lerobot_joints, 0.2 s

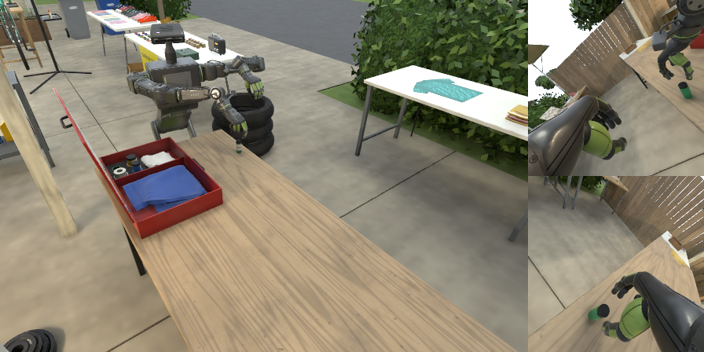R joints 94 -10 -84 44 71 -63 30, 622 145 112, 0 0 -100, 89 46 0, 52, tips 15 14 125, 24 80 126, 7 80 125, -10 40 66, -22 39 59. L joints 96 85 -72 136 58 -78 62, 431 335 205, 34 6 -94, -93 -17 -34, 24, tips 15 -27 125, 21 -66 125, 4 -66 125, -12 -67 122, -28 -68 110. Torso joints 299. Base. Camera 1971 -434 890, -72 39 -58, 47 88 0
{"right_j1.pos": 93.7, "right_j2.pos": -10.2, "right_j3.pos": -84.5, "right_j4.pos": 44.0, "right_j5.pos": 71.1, "right_j6.pos": -63.2, "right_j7.pos": 30.3, "right_grip.pos": 54, "right_thumb_x.pos": 15.0, "right_thumb_y.pos": 13.7, "right_thumb_z.pos": 124.5, "right_index_x.pos": 24.0, "right_index_y.pos": 80.4, "right_index_z.pos": 125.9, "right_middle_x.pos": 6.7, "right_middle_y.pos": 80.2, "right_middle_z.pos": 125.5, "right_ring_x.pos": -9.7, "right_ring_y.pos": 40.0, "right_ring_z.pos": 65.7, "right_little_x.pos": -21.5, "right_little_y.pos": 39.0, "right_little_z.pos": 59.3, "left_j1.pos": 96.2, "left_j2.pos": 85.3, "left_j3.pos": -72.3, "left_j4.pos": 136.5, "left_j5.pos": 57.8, "left_j6.pos": -77.9, "left_j7.pos": 62.1, "left_grip.pos": 25, "left_thumb_x.pos": 15.0, "left_thumb_y.pos": -27.2, "left_thumb_z.pos": 124.6, "left_index_x.pos": 20.9, "left_index_y.pos": -66.2, "left_index_z.pos": 125.4, "left_middle_x.pos": 4.2, "left_middle_y.pos": -66.4, "left_middle_z.pos": 125.0, "left_ring_x.pos": -12.5, "left_ring_y.pos": -66.6, "left_ring_z.pos": 121.8, "left_little_x.pos": -27.8, "left_little_y.pos": -68.4, "left_little_z.pos": 109.5, "t1.pos": 299.2, "forward.pos": 0.0, "left.pos": 0.0, "turn_left.pos": 0.0}

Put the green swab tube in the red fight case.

{"right_j1.pos": 93.0, "right_j2.pos": -10.2, "right_j3.pos": -84.4, "right_j4.pos": 43.8, "right_j5.pos": 70.8, "right_j6.pos": -62.3, "right_j7.pos": 29.8, "right_grip.pos": 54, "right_thumb_x.pos": 15.1, "right_thumb_y.pos": 13.4, "right_thumb_z.pos": 124.5, "right_index_x.pos": 24.0, "right_index_y.pos": 80.6, "right_index_z.pos": 125.9, "right_middle_x.pos": 6.7, "right_middle_y.pos": 80.2, "right_middle_z.pos": 125.4, "right_ring_x.pos": -9.7, "right_ring_y.pos": 40.3, "right_ring_z.pos": 64.9, "right_little_x.pos": -21.1, "right_little_y.pos": 38.9, "right_little_z.pos": 58.7, "left_j1.pos": 96.2, "left_j2.pos": 85.4, "left_j3.pos": -72.3, "left_j4.pos": 136.5, "left_j5.pos": 57.8, "left_j6.pos": -77.9, "left_j7.pos": 62.1, "left_grip.pos": 25, "left_thumb_x.pos": 15.0, "left_thumb_y.pos": -27.3, "left_thumb_z.pos": 124.6, "left_index_x.pos": 20.9, "left_index_y.pos": -66.7, "left_index_z.pos": 124.9, "left_middle_x.pos": 4.2, "left_middle_y.pos": -66.5, "left_middle_z.pos": 124.9, "left_ring_x.pos": -12.5, "left_ring_y.pos": -66.8, "left_ring_z.pos": 121.8, "left_little_x.pos": -27.7, "left_little_y.pos": -68.6, "left_little_z.pos": 109.5, "t1.pos": 299.2, "forward.pos": 0.0, "left.pos": 0.0, "turn_left.pos": 0.0}
